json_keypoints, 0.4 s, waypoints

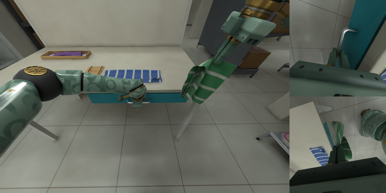R 566 -258 1035, 7 18 -98, -100 -1 -7, 3. L 634 38 723, 38 1 -93, 93 1 38, 12. Base. Head 0 46. Camera 234 0 1191, 70 0 -72, 0 -100 0
{"right": {"points": [558.6, -279.5, 1153.2, 578.1, -257.5, 1036.3, 554.8, -257.8, 1034.7]}, "left": {"points": [588.8, 37.3, 834.0, 648.8, 38.6, 728.8, 619.2, 38.2, 716.8]}, "base": [0.0, 0.0, 0.000], "head": [-0.001, 0.797]}

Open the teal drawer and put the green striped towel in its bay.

{"right": {"points": [558.7, -279.5, 1153.3, 576.5, -257.6, 1036.3, 556.6, -257.8, 1034.9]}, "left": {"points": [582.6, 37.0, 835.0, 639.4, 37.5, 728.3, 612.4, 37.4, 717.8]}, "base": [-0.1, 0.0, 0.000]}
